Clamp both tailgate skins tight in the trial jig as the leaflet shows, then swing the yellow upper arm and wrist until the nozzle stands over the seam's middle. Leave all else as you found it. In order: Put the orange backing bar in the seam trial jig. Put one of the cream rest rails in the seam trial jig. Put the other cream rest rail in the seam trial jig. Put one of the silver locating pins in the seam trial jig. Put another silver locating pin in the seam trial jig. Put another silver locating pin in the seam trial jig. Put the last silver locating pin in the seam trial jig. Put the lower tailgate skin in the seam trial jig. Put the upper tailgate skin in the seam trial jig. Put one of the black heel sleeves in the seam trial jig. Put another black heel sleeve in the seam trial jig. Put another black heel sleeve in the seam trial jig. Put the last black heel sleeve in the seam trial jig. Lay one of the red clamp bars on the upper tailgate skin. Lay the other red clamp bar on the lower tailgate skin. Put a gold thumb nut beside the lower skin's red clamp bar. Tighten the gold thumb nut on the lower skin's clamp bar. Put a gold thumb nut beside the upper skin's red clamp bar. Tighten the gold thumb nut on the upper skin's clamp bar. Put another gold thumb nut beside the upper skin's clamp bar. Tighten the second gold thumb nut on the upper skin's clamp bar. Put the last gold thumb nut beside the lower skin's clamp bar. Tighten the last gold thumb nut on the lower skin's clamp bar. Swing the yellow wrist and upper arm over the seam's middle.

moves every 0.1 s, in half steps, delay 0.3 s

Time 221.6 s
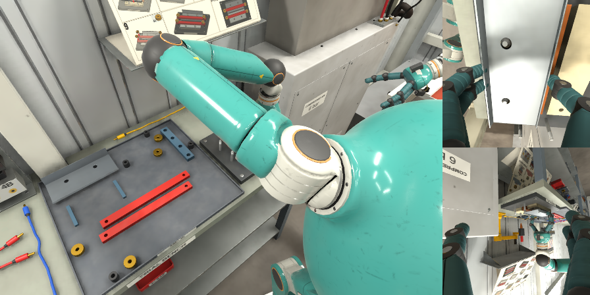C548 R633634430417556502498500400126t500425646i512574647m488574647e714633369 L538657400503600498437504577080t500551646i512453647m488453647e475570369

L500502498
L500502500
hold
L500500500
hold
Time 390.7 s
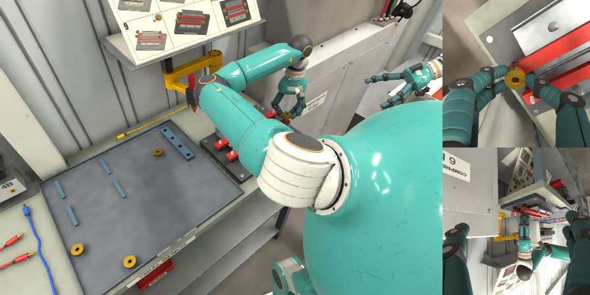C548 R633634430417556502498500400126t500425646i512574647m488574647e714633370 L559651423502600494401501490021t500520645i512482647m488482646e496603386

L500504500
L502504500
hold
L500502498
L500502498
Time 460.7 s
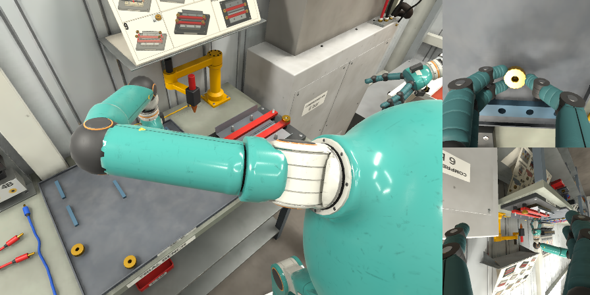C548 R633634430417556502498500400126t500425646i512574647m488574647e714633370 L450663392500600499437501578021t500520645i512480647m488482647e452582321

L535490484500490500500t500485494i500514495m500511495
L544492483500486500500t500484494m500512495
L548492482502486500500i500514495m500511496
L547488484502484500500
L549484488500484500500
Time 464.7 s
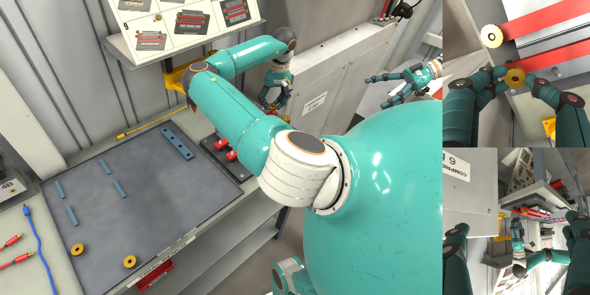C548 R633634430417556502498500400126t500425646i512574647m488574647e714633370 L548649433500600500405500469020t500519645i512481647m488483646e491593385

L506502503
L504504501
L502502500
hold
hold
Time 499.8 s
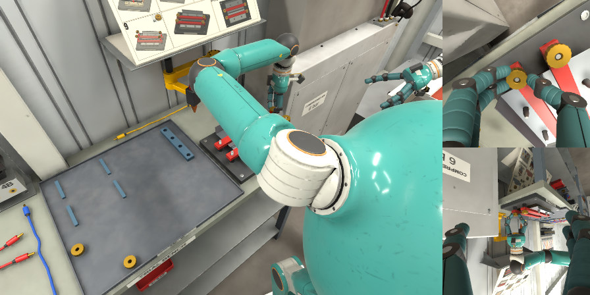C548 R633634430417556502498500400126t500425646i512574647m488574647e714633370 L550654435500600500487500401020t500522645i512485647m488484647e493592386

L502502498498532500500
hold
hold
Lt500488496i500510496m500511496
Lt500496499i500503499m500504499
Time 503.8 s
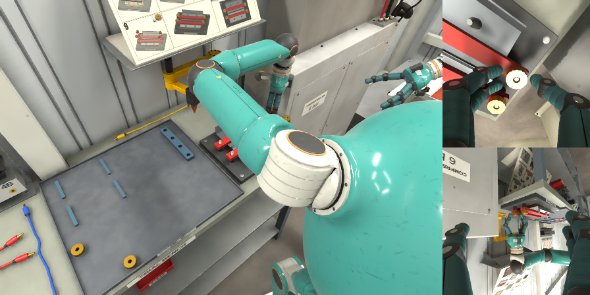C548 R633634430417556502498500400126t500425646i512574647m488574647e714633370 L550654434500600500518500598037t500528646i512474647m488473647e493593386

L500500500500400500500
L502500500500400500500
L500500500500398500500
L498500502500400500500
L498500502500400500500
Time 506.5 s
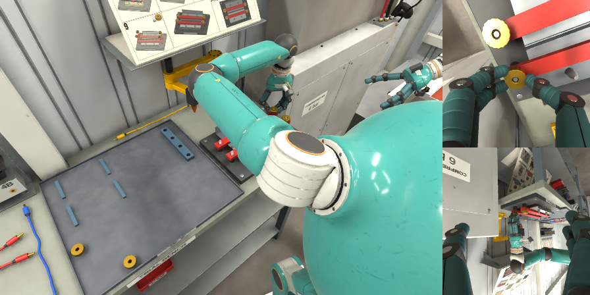C548 R633634430417556502498500400126t500425646i512574647m488574647e714633370 L550654435500600500401500485020t500520645i512482646m488483646e493595386

L502500500500600500500t500466481i500526488m500525488
L502500500500598500500m500524489
L502500498500598500500
L502500498500598500500t500467482
L502500498500600500500
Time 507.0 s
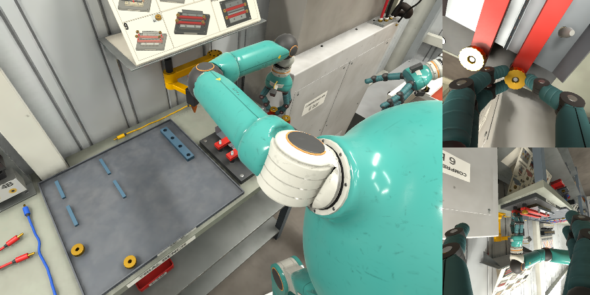C548 R633634430417556502498500400126t500425646i512574647m488574647e714633370 L550654435500600500420500560019t500519645i512482646m488483646e493594386

L500500498500600500500
L500500498500598500500
L500500498500598500500
L500500498500598500500
L500500500500598500500
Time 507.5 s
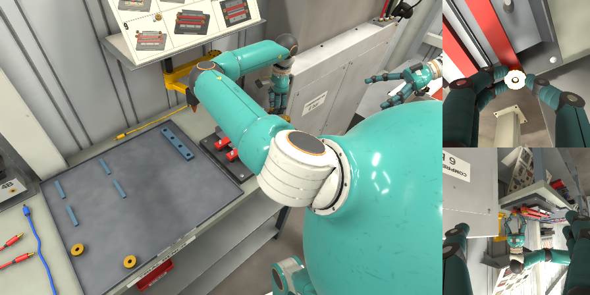C548 R633634430417556502498500400126t500425646i512574647m488574647e714633370 L550655435500600500509500600019t500519645i512482646m488483646e493594386

L498500500500596500500
L498500500500578500500
L498500500500556500500
L498500500500530500500
hold
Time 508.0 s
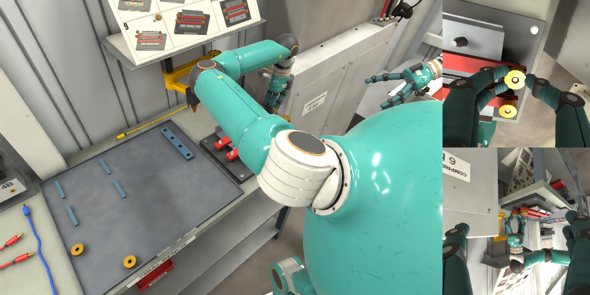C548 R633634430417556502498500400126t500425646i512574647m488574647e714633370 L550655434500600500578500563019t500519645i512482646m488483646e494593386

hold
L498500502500508500500
L498500500500516500500
L498500500502526500500
L498500500502532500500
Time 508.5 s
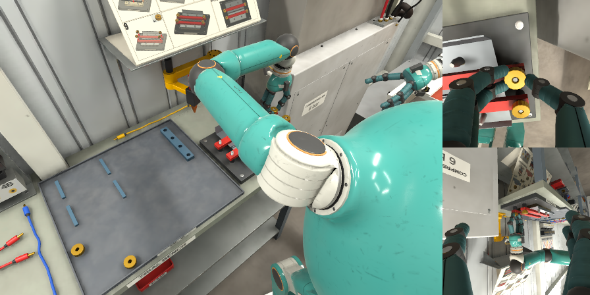C548 R633634430417556502498500400126t500425646i512574647m488574647e714633370 L550655434500600500589500546019t500519645i512482646m488483646e494593386

L498500500500528500500
L498500500500520500500
L498500500500510500500
hold
hold
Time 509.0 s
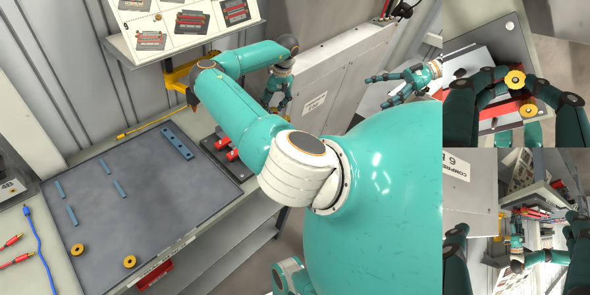C548 R633634430417556502498500400126t500425646i512574647m488574647e714633370 L550655434500600500597500523019t500519645i512482646m488483646e493593386

L498500500500508500500
L498500500500518500500
L498500500500526500500
L498500502500532500500
L498500502500528500500
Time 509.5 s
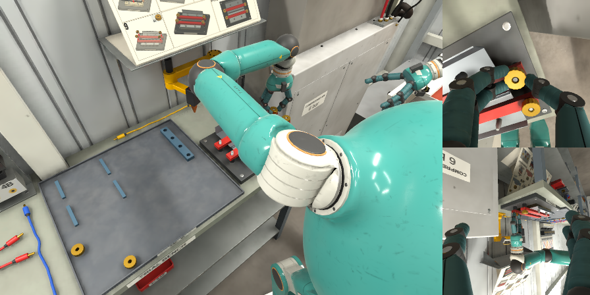C548 R633634430417556502498500400126t500425646i512574647m488574647e714633370 L550655434500600500599500516019t500519645i512482646m488483646e493593386

L498500502500520500500
L498500502500512500500
hold
hold
L500500502500506500500
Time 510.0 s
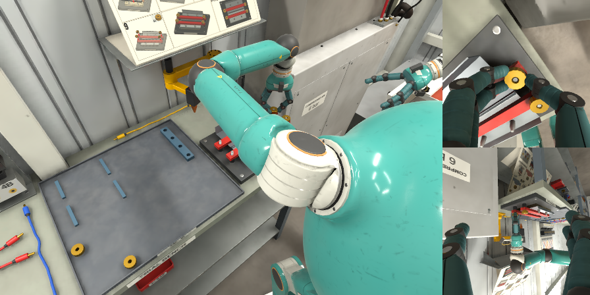C548 R633634430417556502498500400126t500425646i512574647m488574647e714633370 L550655434500600500600500493019t500519645i512482646m488483646e493593386

L500500502500516500500
L500500502500526500500
L500500502500532500500
L500500502500528500500
L500500502500522500500
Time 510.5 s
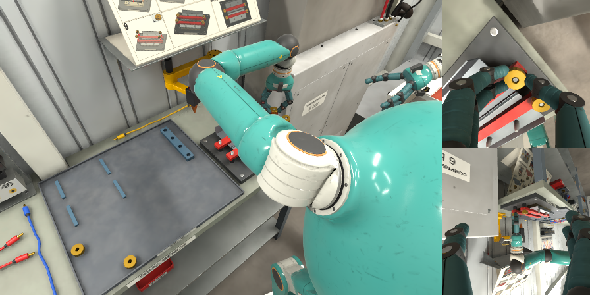C548 R633634430417556502498500400126t500425646i512574647m488574647e714633370 L550655434500600500598500481019t500519645i512482646m488483646e493593386

L500500502500512500500
hold
hold
L500500502500508498500
L500500502500518498500
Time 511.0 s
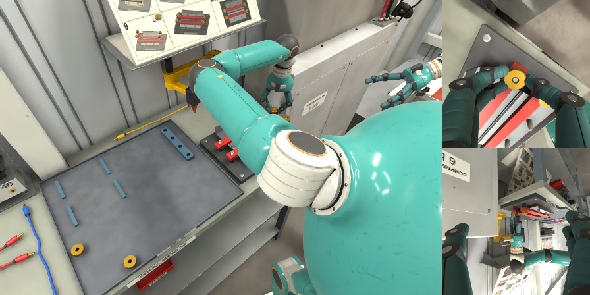C548 R633634430417556502498500400126t500425646i512574647m488574647e714633370 L550655434499600500594501466019t500519645i512482646m488483646e493593386

L500500502500528500500
L500500502500532500500e502490500
L500500502500528500500
L500500502500522500500
hold
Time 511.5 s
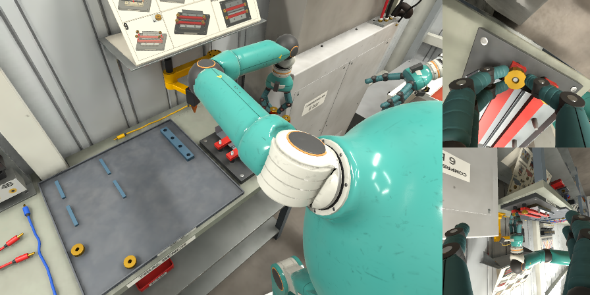C548 R633634430417556502498500400126t500425646i512574647m488574647e714633370 L550655434500600500588500452019t500519645i512482646m488483646e493592386

L500500502500506500500
hold
hold
L500500502500508500500
L500500502500518498500
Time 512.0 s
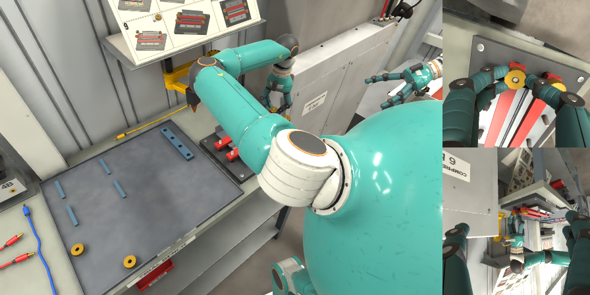C548 R633634430417556502498500400126t500425646i512574647m488574647e714633370 L550655434500600500581500441019t500519645i512482646m488483646e493591386

L500500502500528498500
L500500502502532500500
L500500502502530500500
L500498502500524500500
hold
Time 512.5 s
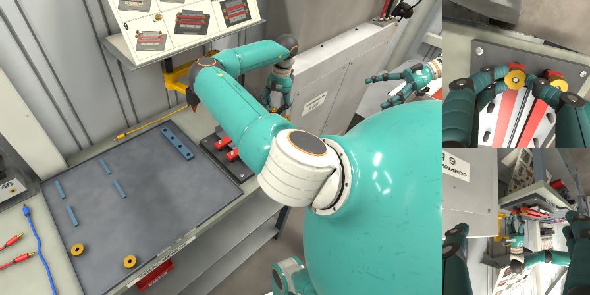C548 R633634430417556502498500400126t500425646i512574647m488574647e714633370 L550655434500600500569500428019t500519645i512483646m488483646e493591386

hold
hold
L500500502500510500500
L500500502500520500500
L500500502500528500500
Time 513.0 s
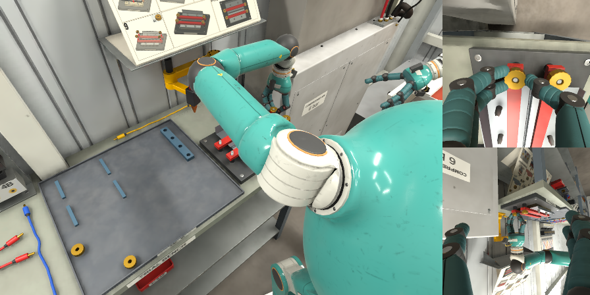C548 R633634430417556502498500400126t500425646i512574647m488574647e714633370 L550655434500600500562500422019t500519645i512483646m488483646e493591386

L500500502500534500500
L500500500500532500500
L500502500500524500500
L502502502500514498500
Li500527487
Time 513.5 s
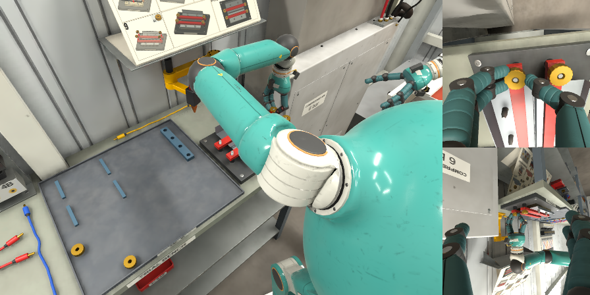C548 R633634430417556502498500400126t500425646i512574647m488574647e714633370 L550655434500600500543500410019t500519645i512482646m488483646e493591386

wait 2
Lt500482493i500514495m500512496
Lt500499500i500501500m500501500
Lt500501500i500499500m500499500
Lt500502500i500498500m500497500
Lt500503500i500496500m500496500
Lt500505500i500494500m500493500
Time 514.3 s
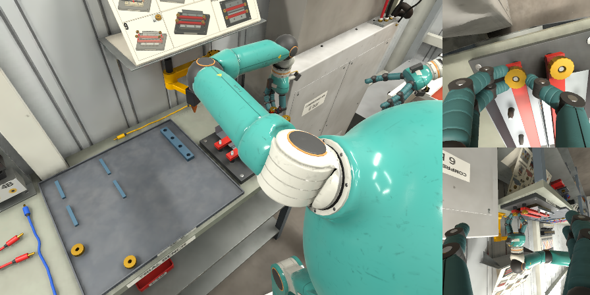C548 R633634430417556502498500400126t500425646i512574647m488574647e714633370 L549655434500600500537500407023t500522646i512481647m488483646e493591386

Lt500505500m500493500
Lt500503500m500494500
Lm500497500
Lt500499500m500499500
hold
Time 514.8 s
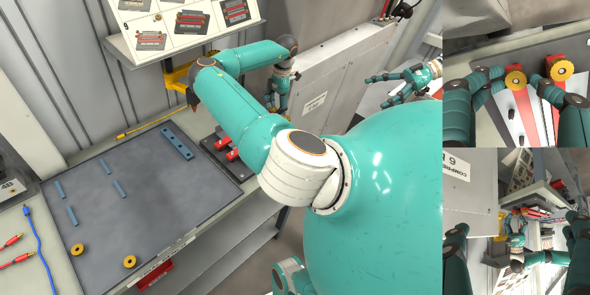C548 R633634430417556502498500400126t500425646i512574647m488574647e714633370 L550655434500600500537500407035t500527646i512475647m488475646e493591386

hold
Lt500495500i500505500m500504500
Lt500495500
Lt500495500i500505500m500504500
Lt500495500i500505500m500504500
Lt500499500i500505500m500504500
Li500505500m500504500
Lt500498499i500501500m500499500
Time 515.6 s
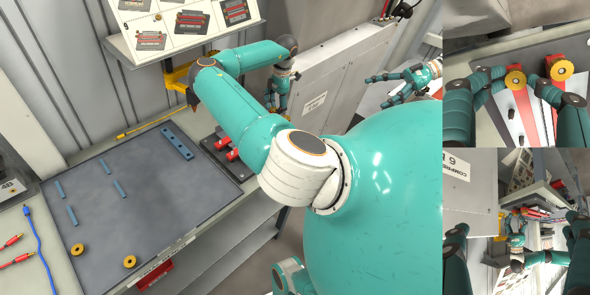C548 R633634430417556502498500400126t500425646i512574647m488574647e714633370 L550655434500600500537500407026t500522646i512479647m488478646e493592386

Lt500485494i500509496m500508497
Lt500472487i500518492m500517493
Lt500465481i500526488m500525489
hold
hold
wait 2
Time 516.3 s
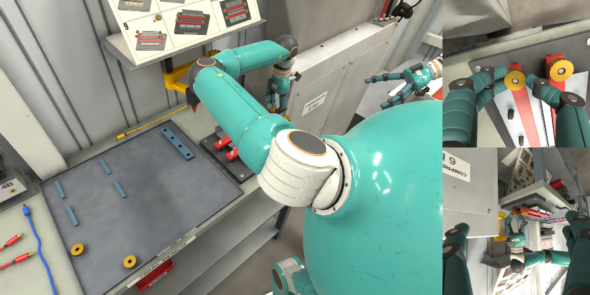C548 R633634430417556502498500400126t500425646i512574647m488574647e714633370 L550655434500600500537500407019t500519645i512483646m488482645e493592386

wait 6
L500496502500504500500
L499496504500508500500
L499496504500512500500
L499496504502516500500
L499496504502520500500
L499496504500520500500
L498496502500516500500
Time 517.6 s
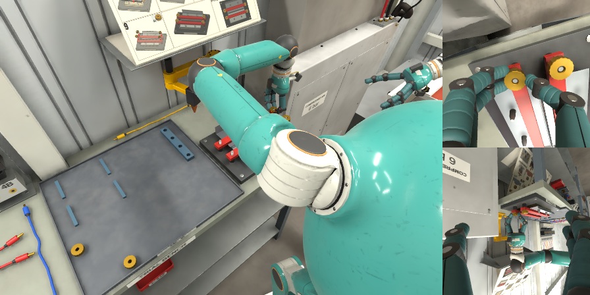C548 R633634430417556502498500400126t500425646i512574647m488574647e714633370 L550655434500600500531500405019t500519645i512483646m488482645e493592386

L498496502500512500500
hold
hold
L500496502500506500500
L500496502502510500500
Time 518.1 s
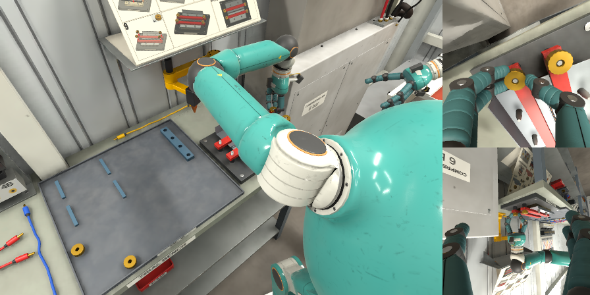C548 R633634430417556502498500400126t500425646i512574647m488574647e714633370 L550655434500600500518500402019t500519645i512483646m488482645e493591386

L500496502502514500500
L499496504500518500500
L499496504500516500500
L499496504500512500500
hold
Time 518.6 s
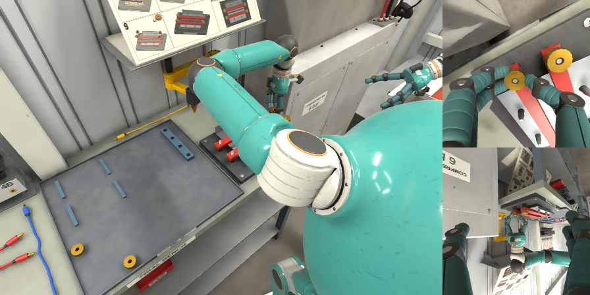C548 R633634430417556502498500400126t500425646i512574647m488574647e714633370 L550655434500600500512500401019t500519645i512483646m488482645e493591386

hold
L499496504502508500500
L497496504502512500500
L497498504500516500500
L497498504500518500500
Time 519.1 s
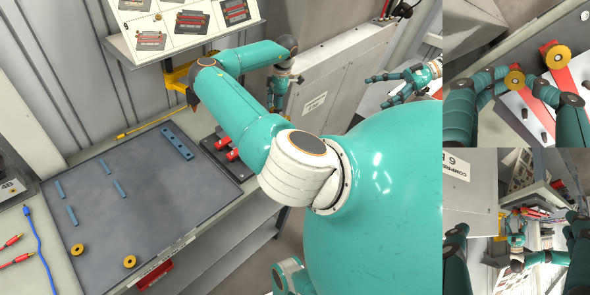C548 R633634430417556502498500400126t500425646i512574647m488574647e714633370 L550655434500600500506500400019t500519645i512483646m488482645e493591386

L500498502500516500500
L502498502500512500500t500468483i500527487m500521491
hold
hold
Lt500475488i500521491m500515494
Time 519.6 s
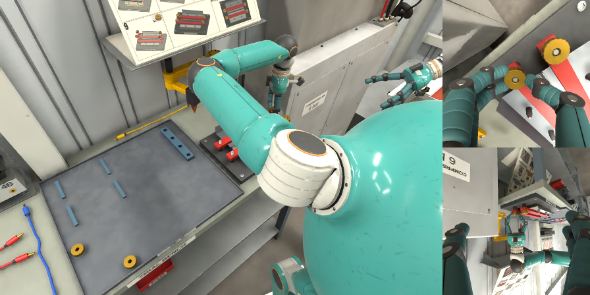C548 R633634430417556502498500400126t500425646i512574647m488574647e714633370 L549655434500600500495500400019t500519645i512482646m488484645e493591386

Lt500491497i500507498m500505498
Lt500501500i500499500m500499500
Lt500502500i500498500m500498500
Lt500503500i500497500m500497500
Lt500503500i500496500m500496500
Lt500505500i500494500m500493501
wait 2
